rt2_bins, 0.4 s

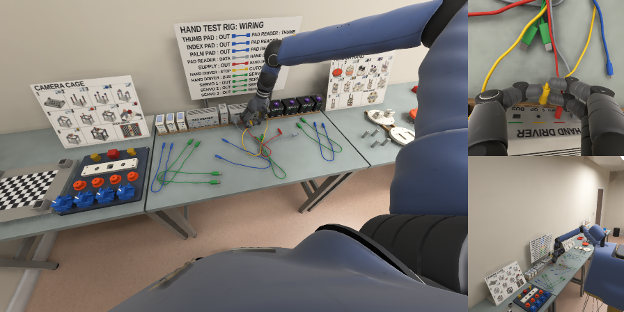R 758 -249 36, 0 20 -98, -17 96 20, 6, tips 0 -16 158, 15 13 160, -15 13 160. Base. Head -12 52. Camera 130 -22 614, 60 -12 -79, -21 -98 0

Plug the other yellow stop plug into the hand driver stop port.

0 132 127 127 128 128 128 255 128 128 128 128 128 128 128 128 128 128 128 128 128 128
